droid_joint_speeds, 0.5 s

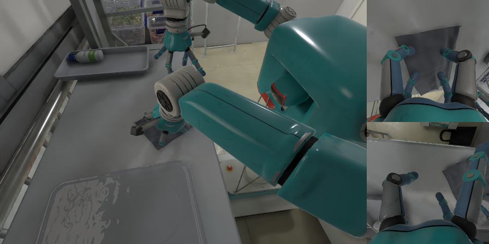R joints 112 45 -78 85 112 -96 15, 484 -107 1000, 0 0 -100, 65 76 0, 54, tips 0 -34 123, 95 0 110, 0 34 123, -96 0 108. L joints 110 54 -92 91 -65 57 38, 544 98 944, 19 -39 -90, 93 -23 29, 66, tips 0 40 123, 41 0 123, 0 -40 123, -40 0 123. Torso joints 312. Camera 523 410 1328, -6 -64 -77, -99 12 -2

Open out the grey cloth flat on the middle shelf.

[0.00, 0.00, 0.00, 0.00, 0.00, 0.00, 0.00, 0.57, 0.000, 0.000, 0.000, 0.000, 0.000, 0.000, 0.000, 0.000, 0.000, 0.000, 0.000, 0.000, 0.21, -0.07, -0.03, 0.05, 0.02, 0.19, 0.33, 0.50, 0.000, -0.004, -0.001, -0.017, 0.000, -0.001, 0.000, 0.006, 0.000, 0.003, 0.000, 0.000, 0.000]
